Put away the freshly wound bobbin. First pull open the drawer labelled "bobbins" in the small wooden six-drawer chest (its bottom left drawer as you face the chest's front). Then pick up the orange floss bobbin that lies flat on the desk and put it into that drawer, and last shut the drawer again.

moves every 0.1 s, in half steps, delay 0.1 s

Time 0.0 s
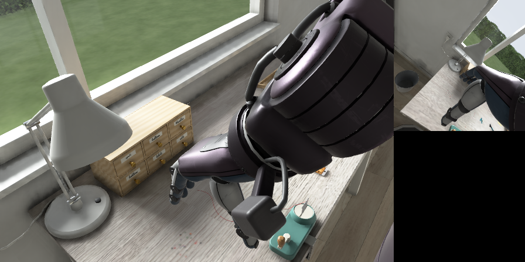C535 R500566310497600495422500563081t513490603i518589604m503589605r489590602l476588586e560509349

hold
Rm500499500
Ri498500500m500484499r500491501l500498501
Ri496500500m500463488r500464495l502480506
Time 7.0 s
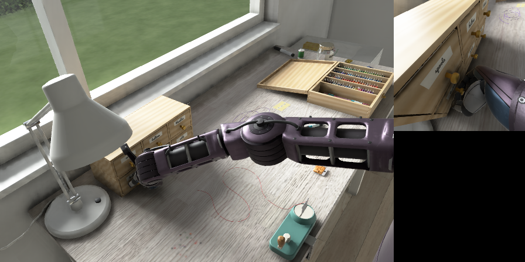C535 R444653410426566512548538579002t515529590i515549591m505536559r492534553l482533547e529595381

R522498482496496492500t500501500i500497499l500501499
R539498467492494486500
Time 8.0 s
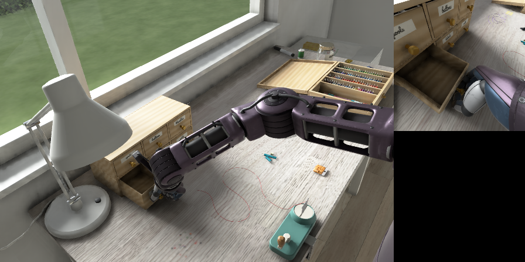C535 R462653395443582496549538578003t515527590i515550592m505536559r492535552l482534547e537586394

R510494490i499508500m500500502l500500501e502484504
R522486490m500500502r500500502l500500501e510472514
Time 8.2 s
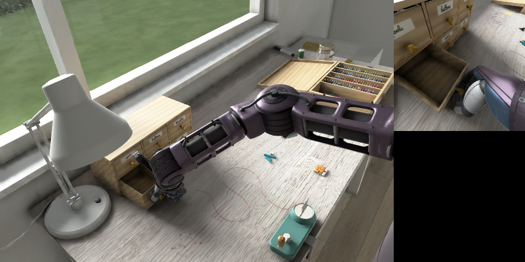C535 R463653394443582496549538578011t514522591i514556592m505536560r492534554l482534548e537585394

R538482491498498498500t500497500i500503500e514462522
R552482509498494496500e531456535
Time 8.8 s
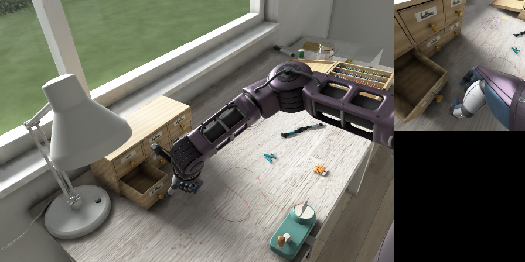C535 R476650399446584490546538580017t514518591i514561592m505536562r492534556l482533550e547577404

R508498504500498498500e502482500
Re494480494
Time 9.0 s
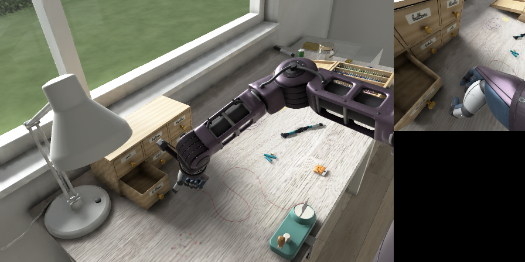C535 R478650400447584489545539580017t514518591i514561592m505536562r492533556l482533550e548575405

hold
hold
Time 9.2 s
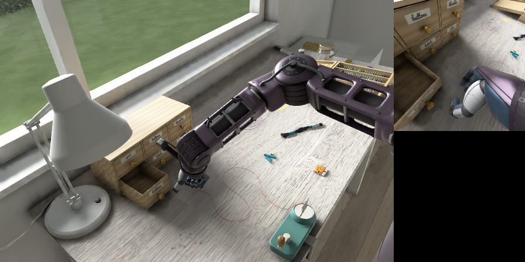C535 R478650400447584490545538581017t514518591i514561592m505536562r492533556l482533550e547574404

hold
R500496498
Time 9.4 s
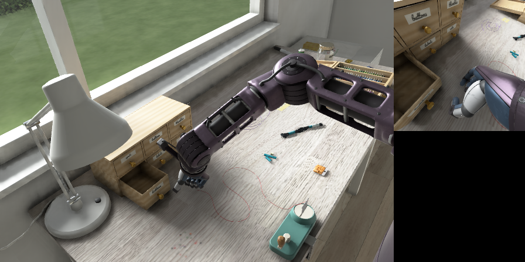C535 R478650400447584490545538581017t514518591i514561592m505536562r492533556l482533550e547574404

R500486498e500488500
R500470498e500472500
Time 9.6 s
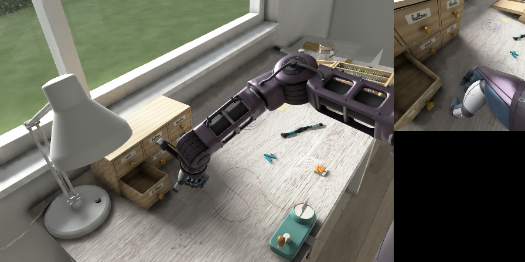C535 R478649400447584490545538581017t514518591i514561592m505536562r492533556l482533550e547573404

R500456498e500458500
R500446498e502450502
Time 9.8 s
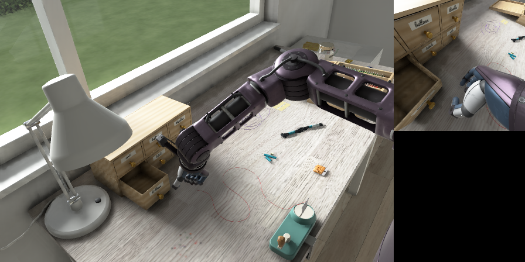C535 R478645400447584490545538581017t514518591i514561592m505536562r492533556l482533550e547569404

R500442498e502448502
R502444498e502448502
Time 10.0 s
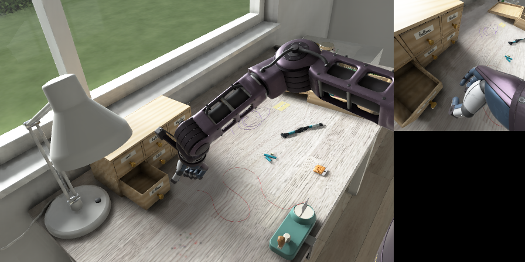C535 R478640400447584490545538581017t514518591i514561592m505536562r492533556l482533550e548566405

R502448496e500450500
R500450496e500452500
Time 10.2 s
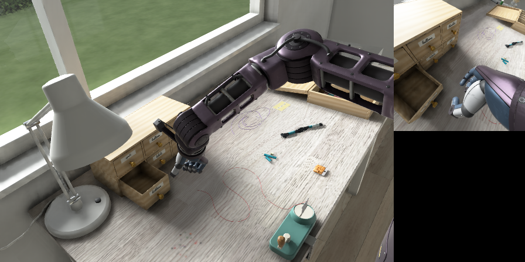C535 R478634400447584490545538581017t514518591i514561592m505536562r492533556l482533550e548559405

R500452496e500454500
R500452498e500452500
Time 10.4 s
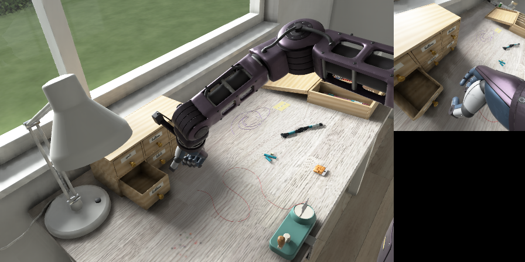C535 R478629400447584490545538581017t514518591i514561592m505536562r492533556l482533550e548554405

R500450498e500450500
R500450498e500450500
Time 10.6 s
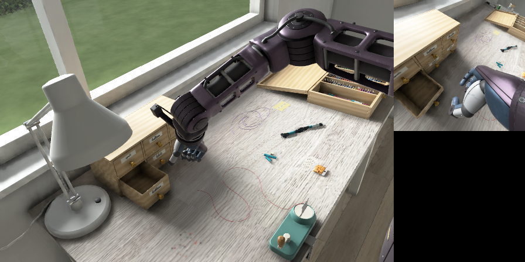C535 R478624400447584490545538581017t514518591i514561592m505536562r492533556l482533550e548549405

R500456496e498454500
R500466496e498460498
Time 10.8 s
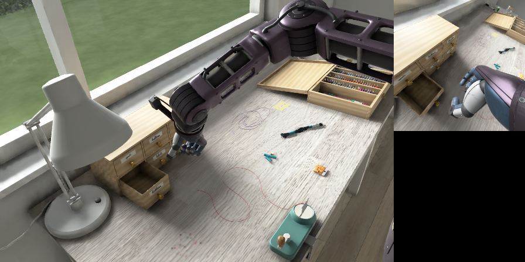C535 R478619400447584490545538581017t514518591i514561592m505536562r492533556l482533550e548544405

R500482498
hold
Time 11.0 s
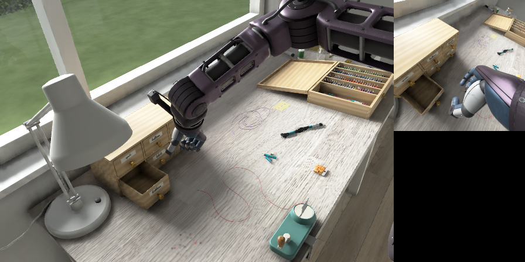C535 R478617400447584490545538581017t514518591i514561592m505536562r492533556l482533550e547542404

hold
R524504502500498498500t500499500
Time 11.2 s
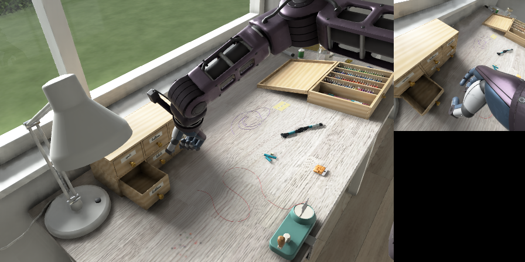C535 R478617400447584490545538581017t514518591i514561592m505536562r492533556l482533550e547542404

R550512507500496496500t500498500i500501500
R580520515502494492500
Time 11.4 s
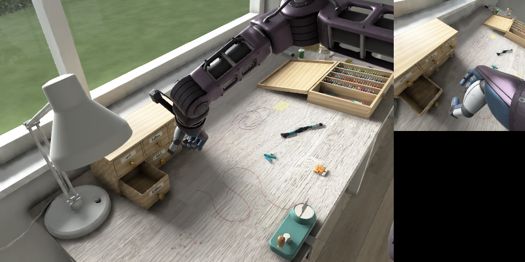C535 R482619401449585489545537581018t514518591i514561592m505536562r492533556l482533550e550542407

R598526518502494488500t500497500i500502500
R610532520502492486500e563498537
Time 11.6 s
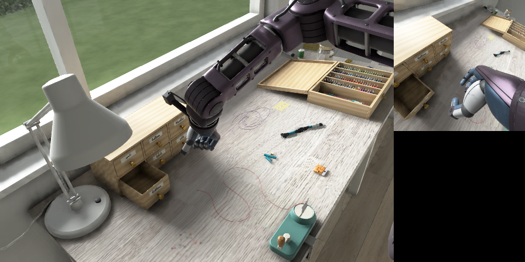C535 R492621403452587488544535582020t514517591i514562592m505536562r492533556l482533550e556542411

R610534522502492488500i499502500e571498537
R612534522502494488500e571500533
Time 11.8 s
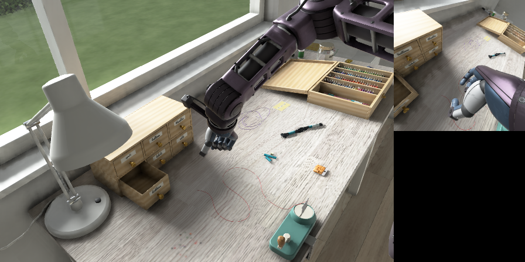C535 R503625405456589488543533584022t514515591i514563592m505536562r492533556l482533550e563541414

R612534520502496486500t499499500i499502500
R614534520502496484500
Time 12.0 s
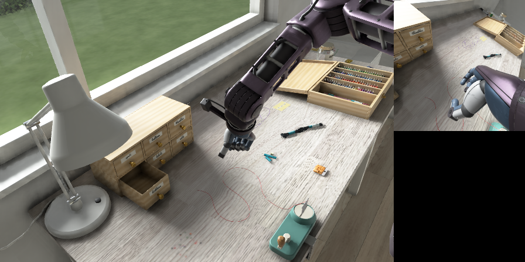C535 R514628407460591487543531585023t514515591i513564592m505536562r492533556l482533550e570542417

R614534518502496484500t500498500
R614534518504500486500t500499500e582526520
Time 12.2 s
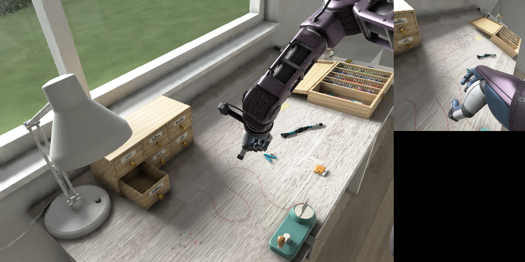C535 R523631409464592487543529585023t513514591i513565592m505536562r492533556l482533550e574543418

R614534516504502486500t500499500i500501500
R614536516506504484500
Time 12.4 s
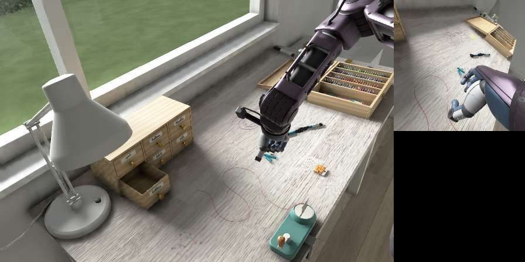C535 R538636411469594489545525586024t513514591i513565592m505536562r492533556l482533550e586546421

R612536516506504484500e584530504
R612538514506506484500e584536498
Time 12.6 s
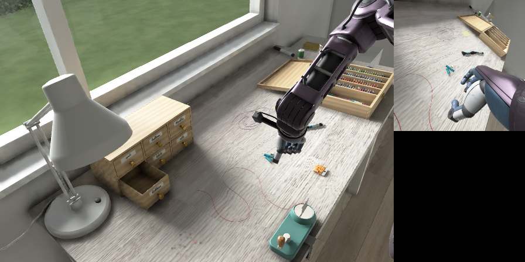C535 R546638413473596490547522586025t513513591i513566592m505536562r492533556l482533550e590547421

R612538514506506484500e590534494
R606536514506506486500e580530489
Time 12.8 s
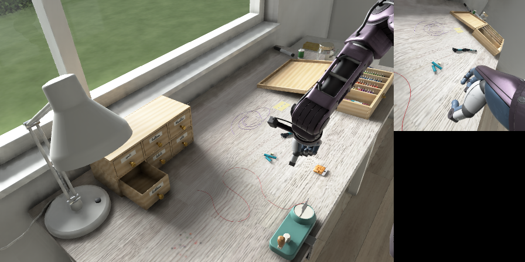C535 R561643415479598493550517585025t513513591i513566592m505536562r492533556l482533550e603553420

R600532512506508486500e574524487
R580524509506506488500e556518487
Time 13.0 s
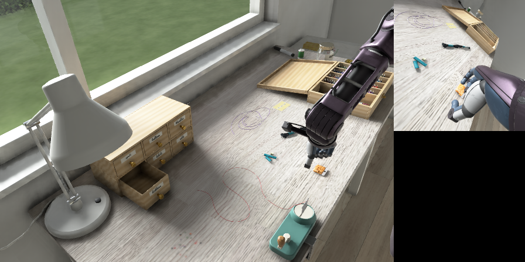C535 R571647416483598495553513584025t513513591i513566592m505536562r492533556l482533550e610555419

R556518505506504492500
R528510503
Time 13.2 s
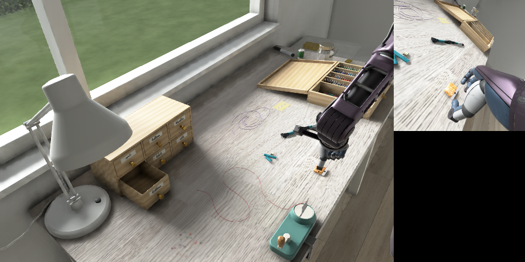C535 R577648417486599496554511583025t513513591i513566592m505536562r492533556l482533550e613556418

R510504500500502498500
R500500500
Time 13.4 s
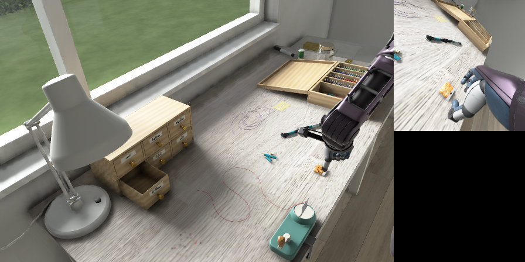C535 R579649417487599497555510583025t513513591i513566592m505536562r492533556l482533550e615557418

hold
hold
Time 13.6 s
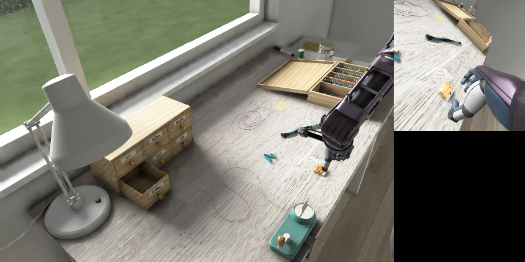C535 R579649417487599497555510583025t513513591i513566592m505536562r492533556l482533550e615557418

hold
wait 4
R490514506504502494500e464506507
